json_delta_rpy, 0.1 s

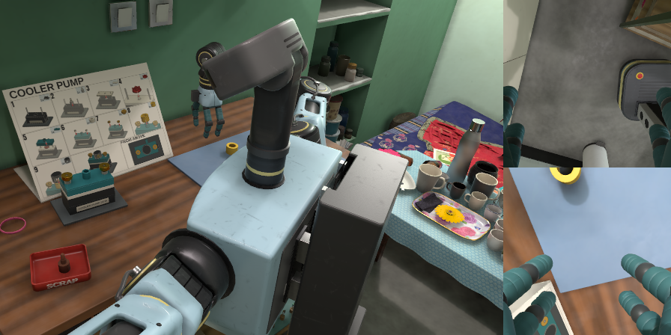R 442 -507 135, 0 0 -100, -81 58 0, 57, tips 18 -37 131, 19 37 131, -19 37 131, -19 -37 131. L 337 471 221, 0 0 -100, 0 -100 0, 112, tips 19 66 131, 19 -66 131, -19 -66 131, -19 66 131. Base. Camera -160 576 811, 32 -78 -55, -89 -44 11

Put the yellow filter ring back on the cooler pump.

{"right": {"position": {"x": -6.6, "y": -19.2, "z": -4.1}, "rotation": {"roll": 0.0, "pitch": 0.2, "yaw": 3.3}}, "left": {"position": {"x": 0.0, "y": -0.3, "z": 0.1}}}
